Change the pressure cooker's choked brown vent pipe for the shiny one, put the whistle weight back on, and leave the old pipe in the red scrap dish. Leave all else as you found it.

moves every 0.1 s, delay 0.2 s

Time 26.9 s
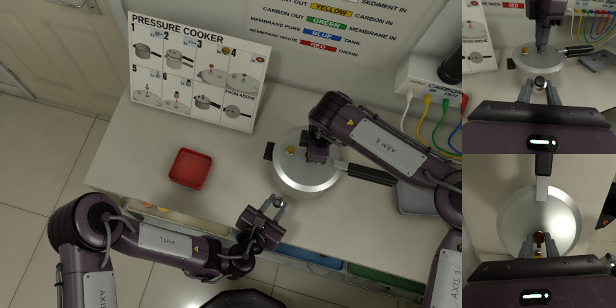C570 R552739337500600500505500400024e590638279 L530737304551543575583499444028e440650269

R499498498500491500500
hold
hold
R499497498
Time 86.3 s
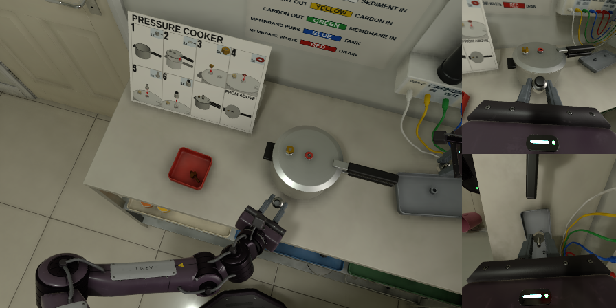C570 R628721324500600500497500600024e628635252 L530737304550543575583500445028e418689248

R475497503501472500500e492492508
R474497503500471500500
R474497503500471500500
R474497502500471500500
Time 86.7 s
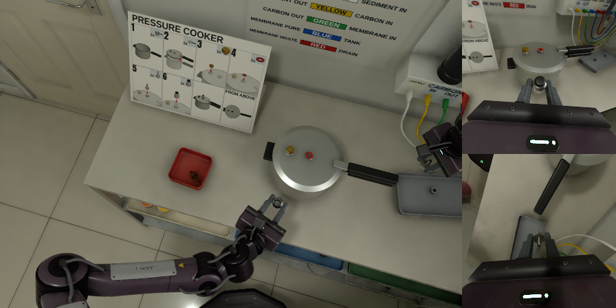C570 R617720326500600500454500589024e625632254 L530737304550543575583500445028e418688248

R474498503500471500500
R474499503500472500500
R474499503500472500500
R473498503501471500500e487493511
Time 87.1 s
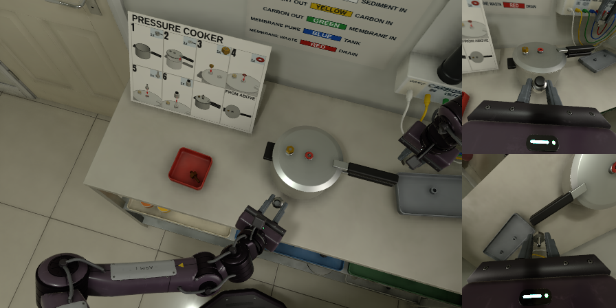C570 R606719327500600500420500560024e621630257 L530737304550543575583500445028e418688248

R474499503501471501500e485492512
R474499503500472501500e486498513
R474500503500472500500e487502513
R474500503500471500500e486501513
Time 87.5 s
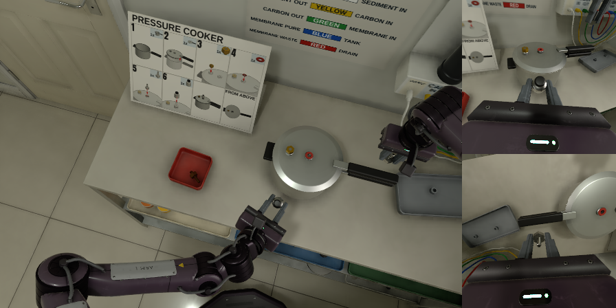C570 R595720329500600500402500520024e616627261 L530737304550543575583499445028e418689248

R474499503500471500500
R473499504501472500500
R473499505501471500500
R474499505500471500500e482503514
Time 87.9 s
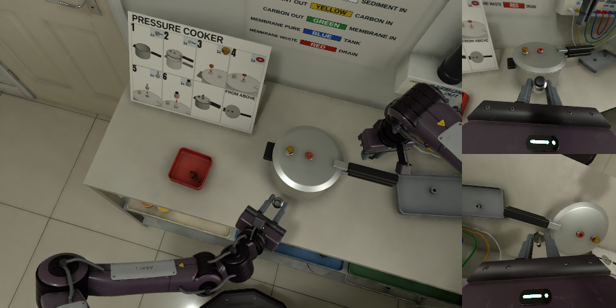C570 R583720331500600500403500476024e611626266 L530737304550543575583500445028e418689248

R474499504500471500500
R473500503500471500500
R472499503500472500500
R473500503500472500500e480503512
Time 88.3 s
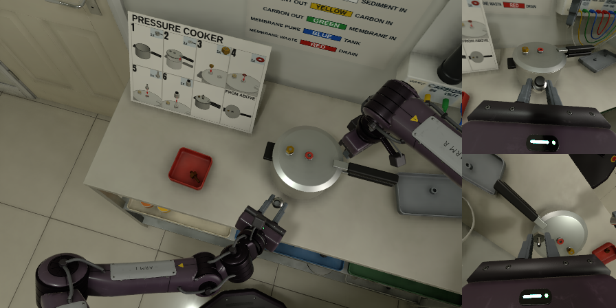C570 R572720333500600500423500436024e603626270 L530737304550543575583500445028e418689248

R473500504500471500500e480505512
R474500505500471500500
R475501505501471500500
R479505503501471500500e483506509
